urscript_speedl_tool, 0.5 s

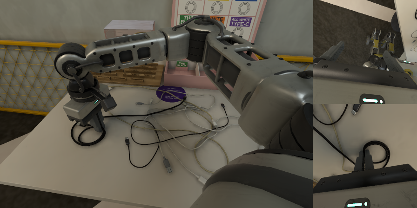R -171 350 288, 0 100 -1, -38 -1 -93, 4. L -377 -48 -146, 0 100 0, 77 0 64, 110. Base. Head -40 42. Camera 364, 0 67 74, 100 0 0

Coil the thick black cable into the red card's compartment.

speedl(in_tool([-0.007, -0.015, 0.005, 0.00, 0.00, -0.84]), a=5) # right
rq_move(255) # right
speedl(in_tool([0.000, 0.000, 0.000, 0.00, 0.00, 0.00]), a=5) # left
rq_move(0) # left
set_base([0.000, 0.000, 0.000])
set_head([0.00, 0.00])
